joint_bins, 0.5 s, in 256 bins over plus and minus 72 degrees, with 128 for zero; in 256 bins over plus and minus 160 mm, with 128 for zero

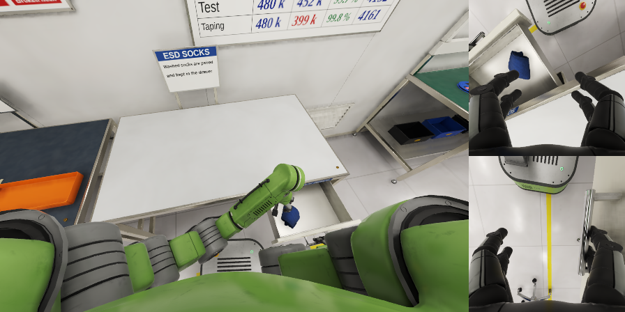R joints 84 -32 47 66 143 111 50, 103 -436 674, -3 18 -98, 99 17 0, 126, tips 18 -71 147, 18 71 147, -18 72 147, -18 -71 147. L joints -59 6 27 84 118 151 63, 307 -184 868, 2 -5 -100, 40 92 -4, 89, tips 18 53 147, 18 -53 146, -18 -53 146, -18 53 146. Torso joints 714. Base. Camera 102 -4 1548, 55 -2 -83, -3 -100 0

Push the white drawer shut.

128 128 128 128 128 128 128 255 128 128 128 128 128 128 128 128 128 128 128 128 133 117 140 128 117 140 117 181 128 128 128 128 128 128 128 128 128 128 128 128 128 128 128 128
